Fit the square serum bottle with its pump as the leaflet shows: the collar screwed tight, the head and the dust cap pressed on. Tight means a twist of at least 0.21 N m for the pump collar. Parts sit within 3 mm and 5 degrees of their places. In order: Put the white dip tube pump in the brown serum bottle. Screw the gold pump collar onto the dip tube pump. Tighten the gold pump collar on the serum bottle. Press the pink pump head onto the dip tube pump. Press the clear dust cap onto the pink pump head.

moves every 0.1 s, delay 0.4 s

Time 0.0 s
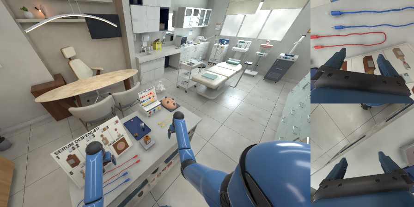C540 R541689376500600500405500469094e545647298 L419689318500600500405500469094e439654245

hold
L500498500
R500501500e500495499 L500494500e500495500
Re500490498 L500490500e500489500
Re500486497 L500486500e500485499
Re500485497 L500484499e500484499
R500499499e500485497 L500484499e500484499
Re500487498 L500486500e500486500
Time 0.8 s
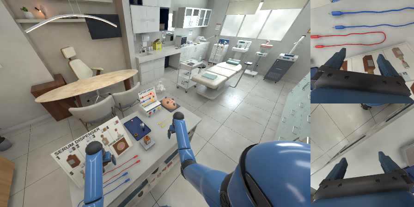C540 R541691376500600500405500469094e545648298 L419689318500600500405500469094e439655245

Re500490499 L500489500e500489500
L500494500e500494500
hold
R500499500
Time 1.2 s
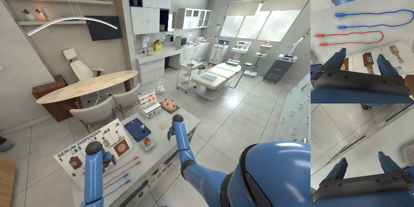C540 R541699376500600500405500469094e545648297 L419689318500600500405500469094e439654245

hold
hold
hold
hold
R502500499 B500500501
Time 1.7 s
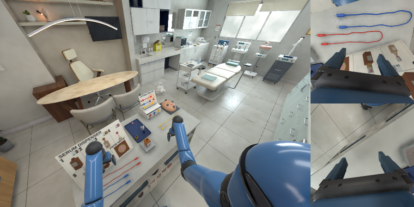C540 R541700376500600500405500469094e545648297 L419690318500600500405500469094e439654245

R504500498500501500500 B501500503
R506499497 B501500505
R507499497500501500500 B501500506
R508500496500502500500 B502500507
R510500495500502500500 B503499509
R512500494500502500500 B502499511
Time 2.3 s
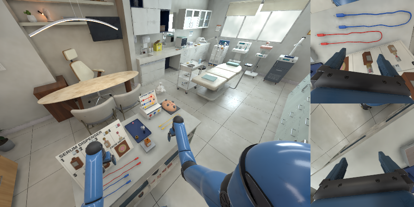C540 R542700376500600500405500470094e546648296 L419689318500600500405500469094e439654245

R513500494500502500500 B502500512
R515500492500503500500 B503500513
R516499491500503500500 B504499514
R517499491500503500500 B504499516
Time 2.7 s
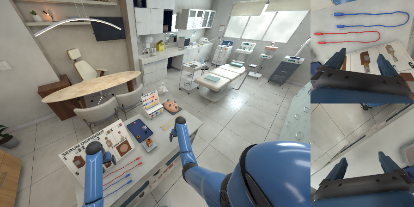C540 R547700374500600500404500473094e547649294 L419689318500600500405500469094e439654245

R518500491500503500500 B504500517
R519501489500504499500 B504500518
R520500488500504499500 B504499519
R521499486499504500500 B504499520
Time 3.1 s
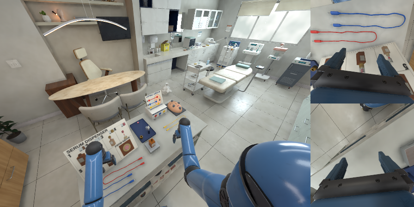C540 R554700370500600500403500477094e549650291 L419689318500600500405500469094e439654245

R522499486500504500500 B505500520
R522500486500504500500 B505500521
R522500485500505500500 B505499522
R522500484500505500500 B505499523
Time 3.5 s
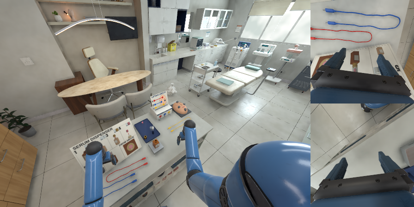C540 R562700365500600500402500482094e552652287 L419689318500600500405500469094e440654245

R523500483500504500500 B506499523
R524500482499504499500 B506499524
R524500481499505499500 B505499524
R523500481500505500500 B505500524
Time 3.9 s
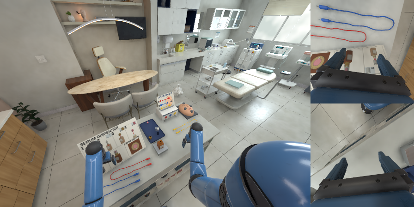C540 R573700358500600500401500490094e554653281 L419689318500600500405500469094e439654245

R522499480500505500500 B506500524
R522499479500505500500 B506499525
R522500480500505500500 B506499524
R521500481500505499500 B506499524
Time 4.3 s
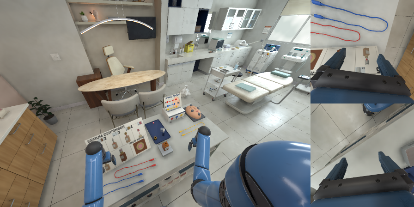C540 R583700350500600500400500497094e555654276 L419689318500600500405500469094e439654244

R521500480500505499500 B505499524
R520500479499505500500 B505499523
R519500478499505500500 B505500523
R518500479500504500500 B505500523
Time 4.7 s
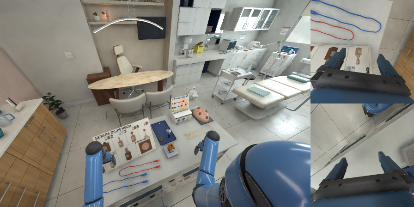C540 R592700341500600500400500505094e555655272 L419689318500600500405500469094e439654245

R517500480500504500500 B505499522
R517499481500504499500 B505499521
R516500481500504499500 B505499520
R515500481500504500500 B505500519
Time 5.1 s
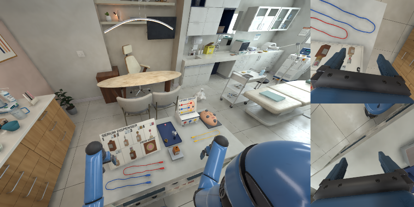C540 R601700332500600500401500512094e555656268 L419689318500600500405500469094e439654245

R514500482499504500500 B504500518
R512499483499504500500 B504499517
R511499484500503500500 B504499516
R511500485500503500500 B504500515
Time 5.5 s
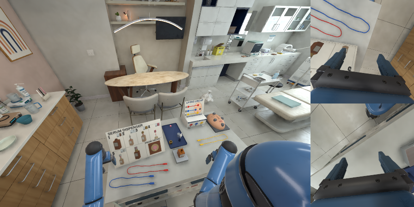C540 R608700323500600501402500518094e555656265 L419689318500600500405500469094e439654245

R510500487500503500500 B503500514
R508500488 B502499512
R507500489500502500500 B502499511
R507500489 B502500510
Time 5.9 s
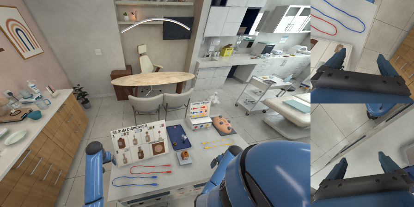C540 R613700317500600500403500523094e555656264 L419689318500600500405500469094e439654245

R505500491499502500500 B502500508
R504500493 B502500506
R503499495500501499500 B502500505
R502500497 B501500504
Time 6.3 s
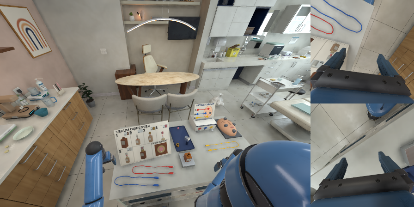C540 R617700312500600500403499526094e555656263 L419689318500600500405500469094e439654245

R501500498
hold
hold
hold
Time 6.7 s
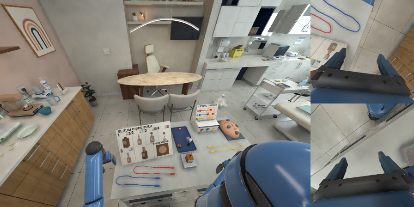C540 R618700309500600500404500528094e555656262 L419689318500600500405500469094e439654245

hold
R497498505501500500500
R494496510502499500493
R491494516503498499500
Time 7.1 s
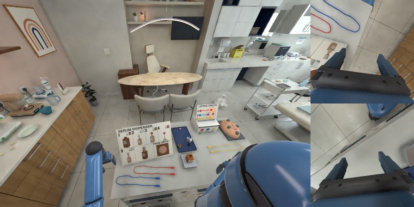C540 R618700309500600500404500528094e555656263 L419689318500600500405500469094e439654245

R488493521504498499487
R485491526505498499500
R484490529505497499488
R484490531505497499500
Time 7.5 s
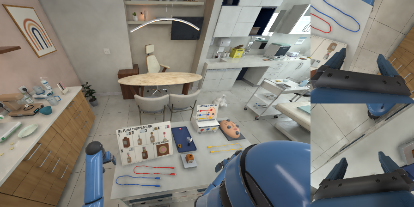C540 R616699313501600503403500526094e554656263 L419689318500600500405500469094e439654245

R484491531506497499494
R483491530506497500500
R482491529506497500494
R483490529506497499500
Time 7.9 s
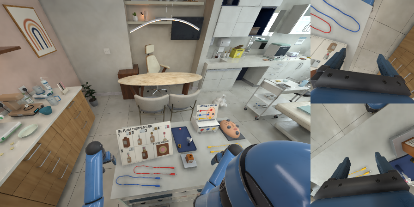C540 R609695326503600510403500522075e554656264 L419689318500600500405500469094e439654245

R484490529505497499494
R483491529505497499500
R483492529506498499495
R483492529506498499500
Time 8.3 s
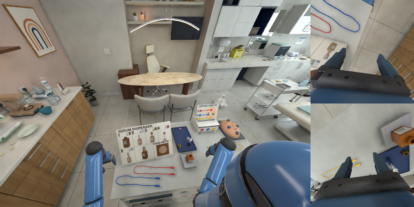C540 R601691339503598518402500518063e554656266 L419689318500600500405500469094e439654245

R482494528505497500496
R480498527504497500500
R479501526503498500497
R478502525503498500500
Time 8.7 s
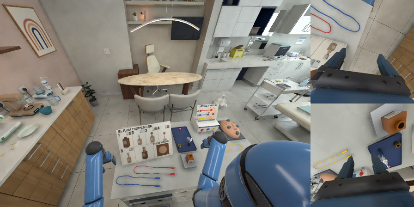C540 R594687352504596526401500514052e555656270 L419689318500600500405500469094e439654245

R477503523503499500500
R479503520502499500500
R483503517502499500497
R488502512502499500500
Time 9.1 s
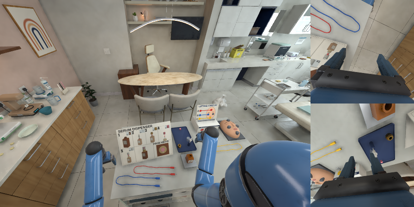C540 R585687363503595531401500511045e554655274 L419689318500600500405500469094e439654245

R493502507
R497501503
R499500501
hold
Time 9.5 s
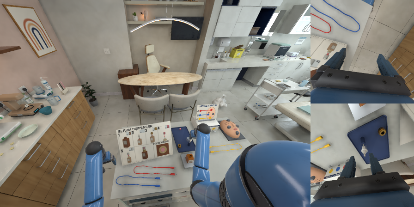C540 R577688371503594533400500510042e553654277 L419689318500600500405500469094e439654245

hold
R500502500500500500497
R500505500500500500492
R500510500
R500514500500500500486
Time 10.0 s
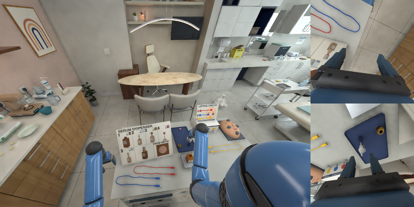C540 R576689372503594534400500509042e553654278 L419689318500600500405500469094e439654245

R500515500
R500514500
R500510501
R500506500
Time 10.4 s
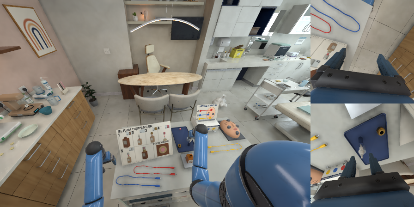C540 R576693372503594534400500509028e553654277 L419689318500600500405500469094e439654245

R500502500
hold
hold
hold
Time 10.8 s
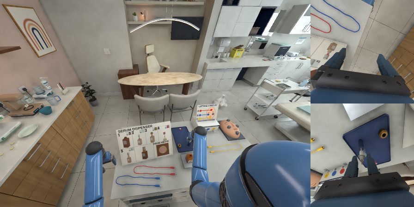C540 R576698372503594534400500509028e553655276 L419689318500600500405500469094e439654245

R501499500500500500496
hold
R500499500500500500496
hold
R500500500500500500496
hold
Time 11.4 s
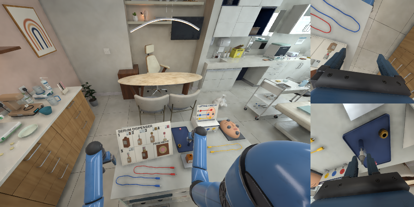C540 R576698372503594534400500509028e553655277 L419689318500600500405500469094e439654245

R500500499500500500496
R500500499500500500496
hold
R500499500500500500496
hold
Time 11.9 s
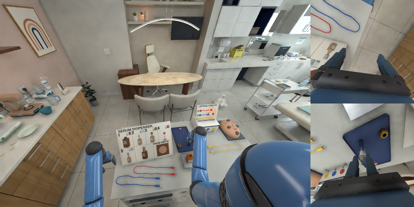C540 R576698372503594534400500509020e553655277 L419689318500600500405500469094e439654245

R500500500500500500497
R500500500
R500500500500500500497
hold
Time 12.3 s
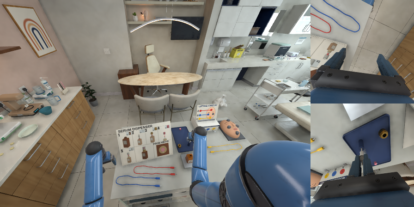C540 R576698372503594534400500509012e553655276 L419689318500600500405500469094e439654245

hold
R500495500
R500490500
R500484500
R500479500
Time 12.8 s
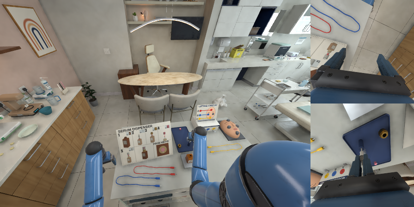C540 R576698372503594534400500509011e553655277 L419689318500600500405500469094e439654245

R500476500
R500474500
R500473499
R500474498
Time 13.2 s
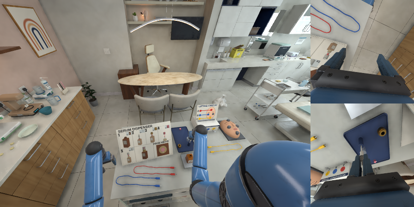C540 R576691372503594534400500509011e553654278 L419689318500600500405500469094e439654245

R499477494
R498480490
R496483485
R494485481
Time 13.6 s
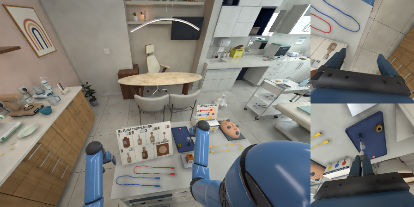C540 R576681372503594534400500509011e554654280 L419689318500600500405500469094e439654245

R493487478
R493488477
R493490477
R493493477
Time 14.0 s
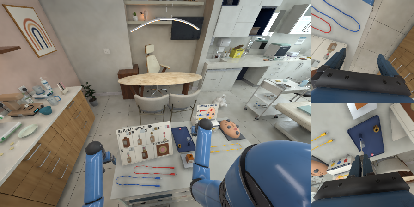C540 R575672366503594534400500509011e553654278 L419689318500600500405500469094e439654245

R492497475
R492499474
R493501474
R493502474
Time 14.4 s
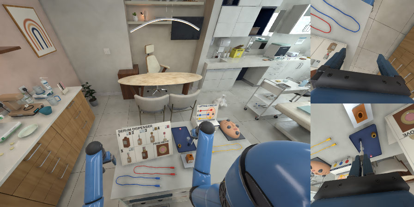C540 R571668356503594534400500509011e551656271 L419689318500600500405500469094e439654245

R494502477
R495502481
R497501486
R498500492
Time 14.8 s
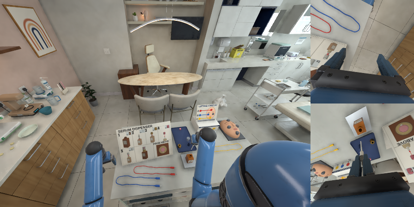C540 R568668344503594534400500509011e548657260 L419689318500600500405500469094e439654245

R499500496
hold
hold
hold
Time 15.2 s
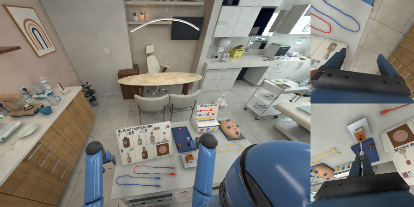C540 R566668338503594534400500509011e546657254 L419689318500600500405500469094e439654245

R500504500
R500508500
R500511499
R500514499
R500518499
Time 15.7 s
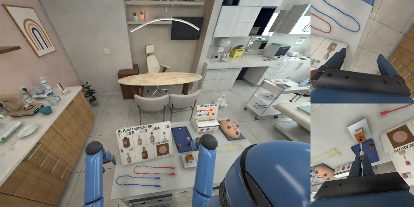C540 R566668337503594534400500509011e546657253 L419689318500600500405500469094e439654245

R499520499
R499519499
R500518500
R500516500
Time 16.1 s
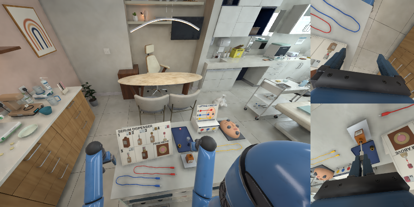C540 R566674337503594534400500509011e545656249 L419689318500600500405500469094e439654245

R500514499
R500512500
R500510500
R500508500
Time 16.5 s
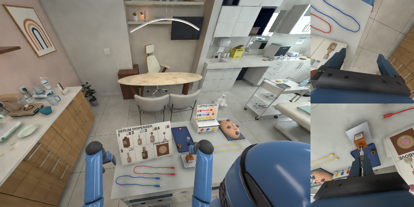C540 R566683337503594534400500509011e544656245 L419689318500600500405500469094e439654245

R500507500
R500507500
R500507500
R500507500
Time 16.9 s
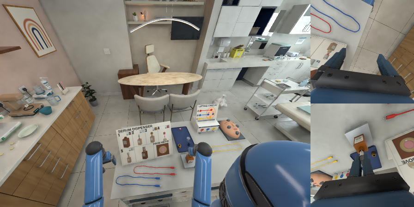C540 R566687337503594534400500509011e544656244 L419689318500600500405500469094e439654245

R500506500
R500504500
R500503500
R500503500
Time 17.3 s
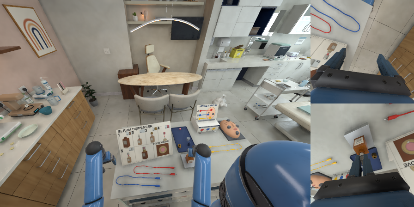C540 R566691337503594534400500509011e543656243 L419689318500600500405500469094e439654245

R500502500
hold
hold
hold
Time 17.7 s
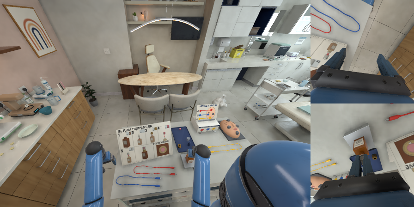C540 R566693337503594534400500509011e543656242 L419689318500600500405500469094e439654245

R500500499500500500530
hold
hold
hold
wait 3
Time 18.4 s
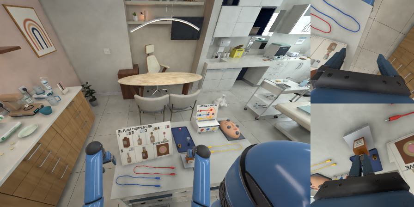C540 R566693337503594534400500509011e543655242 L419689318500600500405500469094e439654245

hold
hold
hold
R500498501500497499500
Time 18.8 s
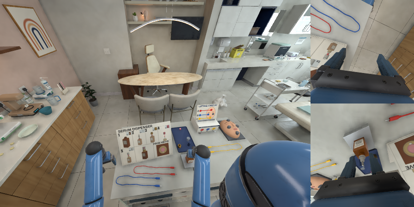C540 R566694337503594534400500509041e543655242 L419689318500600500405500469094e439654245

R500496501500494498500
R501493502499491497500
R501490503499489496500
R500489504499486495500
R499490504498485495500
R498492505498484495500
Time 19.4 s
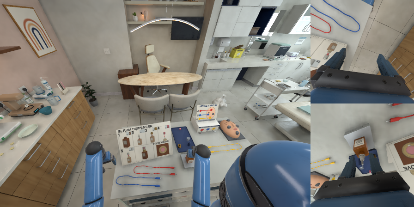C540 R566692337503594534400502503041e543656242 L419689318500600500405500469094e439654245

R498494506498484496500
R497496507497484496500
R496498509497484496500
R496500510498484496500
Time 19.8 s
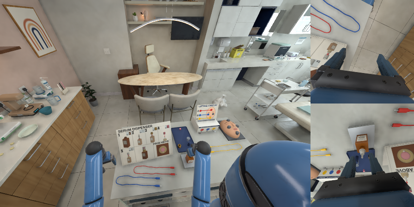C540 R566688339503595532402509482041e544656246 L419689318500600500405500469094e439654245

R497500510498484496500
R497501509497484496500
R496501509497484496500
R496501509497484496500
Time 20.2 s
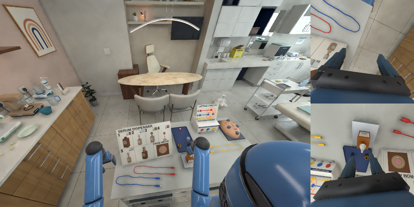C540 R564687343501596529412515455041e546657253 L419689318500600500405500469094e439654245

R496501510497484496500
R497501510498484496500
R497501510498484496500
R497501509497485496500
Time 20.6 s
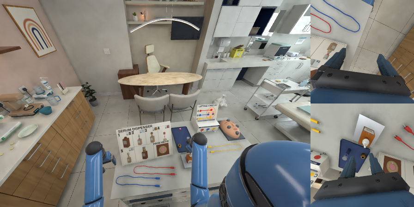C540 R563687348501597525427517434041e548657259 L419689318500600500405500469094e439654245

R497502509497484496500
R497503509498484497500
R497505508498484497500
R497507507498484498500
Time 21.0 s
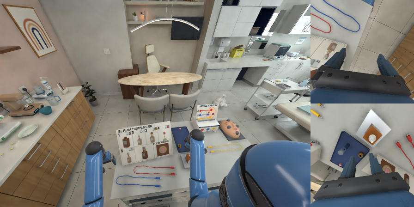C540 R562688351501598522443518420041e549657263 L419689318500600500405500469094e439654245

R497509507497484498500
R497509507497484498500
R497509508498483499500
R496510507498483499500
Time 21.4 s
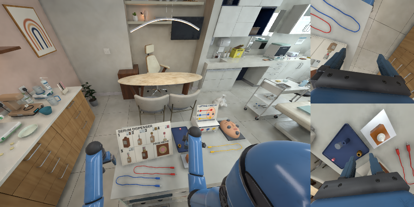C540 R560690356501598518469517406041e549656270 L419689318500600500405500469094e439654245

R496510506498484499500
R496510506498484498500
R496510507498484498500
R496510508498484499500
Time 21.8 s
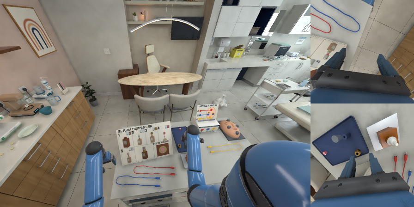C540 R559695359499599513494513401041e550655274 L419689318500600500405500469094e439654245

R497510508498484499500
R497510507498483498500
R497510507498483498500
R497511507497484499500
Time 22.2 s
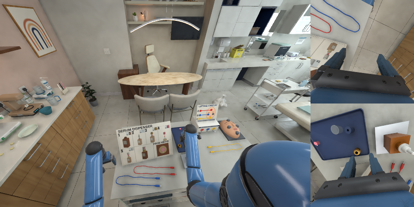C540 R557699362498600510519510402041e550654278 L419689318500600500405500469094e439654245

R498510508498484499500
R498510507498484498500
R498511506498484498500
R498513505498483499500
